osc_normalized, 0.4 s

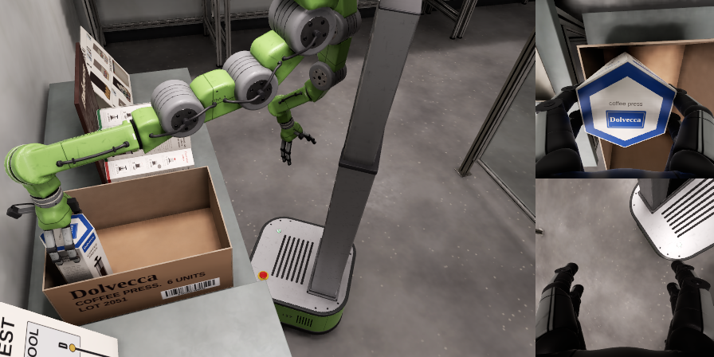R 125 -292 631, -39 -10 -92, 52 79 -31, 126, tips 18 -74 147, 18 74 147, -18 74 147, -18 -74 147. L 512 609 989, 0 0 -100, 50 -87 1, 102, tips 19 60 147, 18 -57 147, -18 -58 147, -18 60 146. Base. Camera -79 1044 1821, 17 -68 -72, -96 -29 5

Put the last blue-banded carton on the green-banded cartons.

[0.000, 0.000, 0.000, 0.000, 0.000, 0.000, -1.00, 0.000, 0.000, 0.000, 0.000, 0.000, 0.000, 0.000, 0.000, 0.000, 0.000, 0.000, 0.000, 0.007, 0.000, 0.098, 0.002, 0.002, -0.006, -0.34, 0.000, -0.060, -0.003, 0.000, 0.081, -0.015, 0.000, 0.081, -0.015, 0.000, -0.077, -0.013, 0.000, 0.000, 0.000]
